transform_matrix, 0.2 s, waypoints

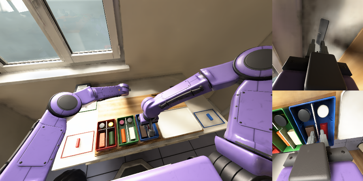R 335 -129 75, -1 0 -100, 0 -100 0, 20. L 703 -18 46, 71 0 -71, -71 0 -71, 20. Base. Camera 129 -17 635, 67 -14 -73, -21 -98 0
right matrix: 1.000 -0.004 -0.005 0.335 -0.004 -1.000 0.000 -0.129 -0.005 0.000 -1.000 0.075; gripper: 0.020
left matrix: -0.005 -0.707 0.707 0.703 -1.000 0.005 -0.002 -0.018 -0.002 -0.707 -0.707 0.046; gripper: 0.020
base: 0.000 0.000 0.000

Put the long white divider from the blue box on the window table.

right matrix: 1.000 -0.003 -0.003 0.335 -0.003 -1.000 0.002 -0.129 -0.003 -0.002 -1.000 0.065
left matrix: -0.005 -0.708 0.706 0.676 -1.000 0.005 -0.002 -0.018 -0.002 -0.706 -0.708 0.081
